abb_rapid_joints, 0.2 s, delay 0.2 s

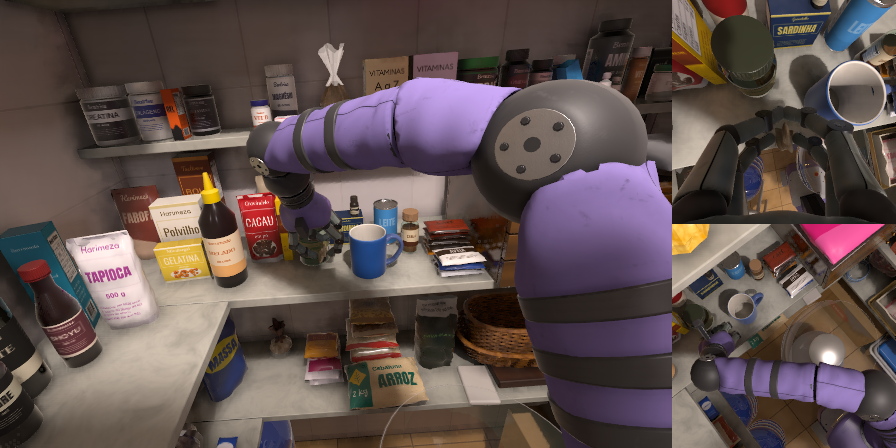R joints -3 33 44 77 -50 71 151, 623 224 1137, 43 -19 -88, -15 -98 14, 0, tips 18 -5 143, 18 5 142, -18 17 146, -18 -19 147. Torso joints 542. Camera 66 189 1454, 90 1 -44, -3 -100 -7
MoveAbsJ [-3.4,32.6,44.0,77.2,-50.2,71.4,151.1], vmax, fine, tool0;
g_MoveTo 0.0;
Set_thumb [18.4,-5.0,143.4];
Set_index [18.4,5.5,142.4];
Set_middle [-18.4,17.2,146.1];
Set_ring [-18.4,-18.9,146.6];
Set_torso [541.9];

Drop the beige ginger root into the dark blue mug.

MoveAbsJ [2.8,30.0,48.9,72.7,-46.6,72.9,141.0], vmax, fine, tool0;
Set_thumb [18.4,4.9,137.4];
Set_index [18.4,-9.6,134.3];
Set_middle [-18.4,-10.3,133.1];
Set_ring [-18.4,9.1,133.6];
Set_torso [540.9];
